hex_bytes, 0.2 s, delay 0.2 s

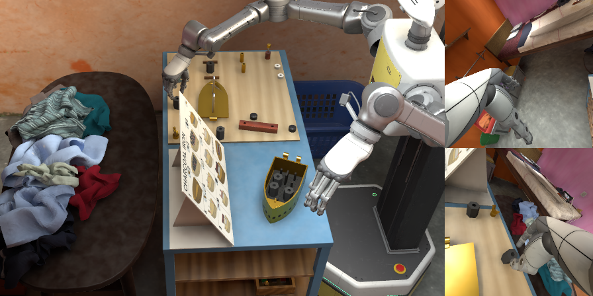R -119 1372 1646, 0 100 0, -71 0 -70, 17, tips 15 27 134, 17 74 136, 7 47 80, -11 43 71. L 271 979 854, 0 100 0, 72 0 70, 104, tips 9 10 133, 25 -112 135, 7 -113 135, -11 -113 131. Base. Camera 1446, 2 71 71, 100 -3 0

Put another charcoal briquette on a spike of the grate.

80680A800800800800D6C800800800800800800800800800800800800800800800800800800000800800800800800800800800800800800800800800800
